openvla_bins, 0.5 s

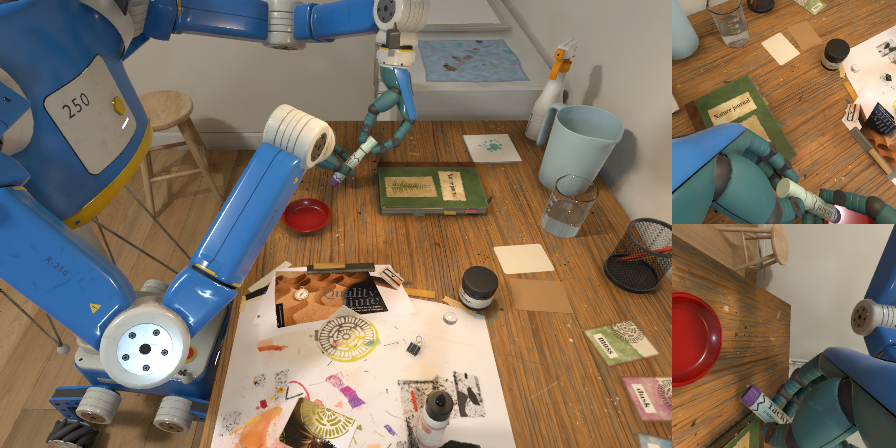R 18 -107 803, 63 34 69, -40 -62 67, 14, tips 16 32 124, 22 61 125, 5 62 124. L 61 -150 792, -65 71 26, -75 -54 -39, 12, tips 15 -34 124, 23 -62 125, 6 -61 125. Base. Camera 598, -2 -71 -70

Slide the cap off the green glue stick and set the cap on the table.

128 128 128 128 128 128 0 128 128 128 128 128 128 128 128 128 138 117 124 128 127 127 0 127 131 129 128 127 129 128 126 129 128 128 128
